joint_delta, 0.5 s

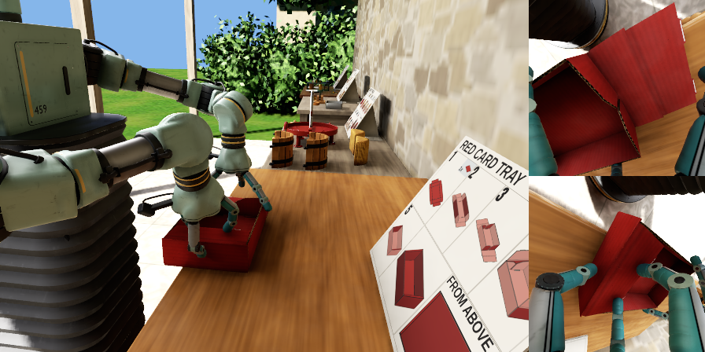R joints 65 42 -72 107 -121 88 125, 468 -107 847, 0 43 -90, 0 90 43, 65, tips 0 -40 146, 34 21 146, -35 22 147. L joints 70 33 -80 105 -143 112 124, 470 131 817, 0 -2 -100, 0 100 -2, 142, tips 0 109 127, 96 -56 128, -96 -56 128. Torso joints 331. Base. Camera 666 -746 1187, -13 94 -31, 99 14 1

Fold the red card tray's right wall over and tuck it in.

R602383340469352657569501t500500500i501500500m499499500 L501497497499498502501500t500500500i496501503m503501503 B500500500
